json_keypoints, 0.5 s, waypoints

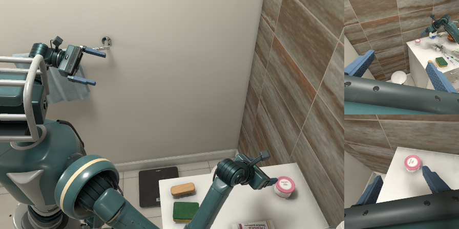R 469 -560 193, 73 -24 -64, -32 -95 0, 84. L 356 68 423, 49 -83 -26, -85 -39 -35, 110. Camera -91 -682 1002, 52 47 -71, 63 -78 -6
{"right": {"points": [382.0, -530.9, 270.2, 485.6, -510.7, 193.1, 452.5, -609.3, 192.8]}, "left": {"points": [296.9, 168.2, 454.4, 300.1, 43.0, 400.3, 411.0, 93.9, 445.3]}}

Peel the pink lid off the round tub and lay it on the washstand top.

{"right": {"points": [431.9, -579.6, 172.5, 535.2, -565.0, 93.6, 497.5, -661.9, 94.9]}, "left": {"points": [296.9, 168.1, 454.8, 300.1, 42.8, 400.7, 411.0, 93.7, 445.6]}}
